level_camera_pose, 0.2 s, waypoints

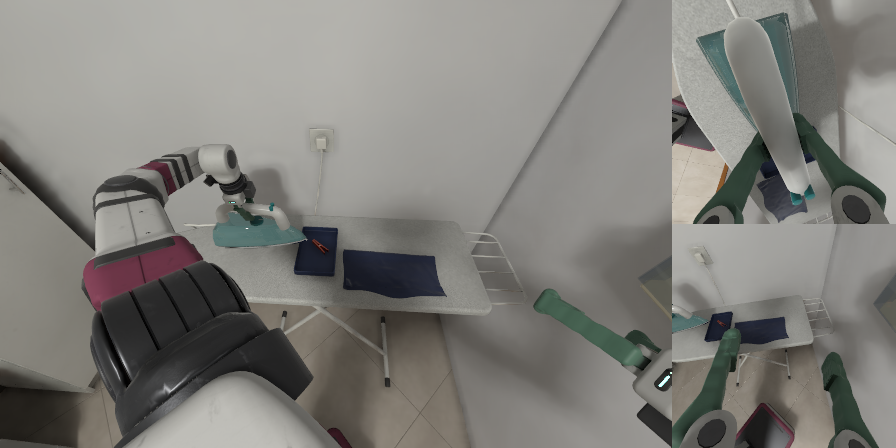R 299 289 126, 8 55 83, 90 31 -30, 100. L -260 515 569, 6 98 20, 6 -20 98, 17. Camera 1565, 0 70 71, 100 0 0
R575572282508555583590531470100 L435629392506598520506480598017

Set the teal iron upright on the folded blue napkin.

R575572281508555583590531470100 L453627388506598520506479598000
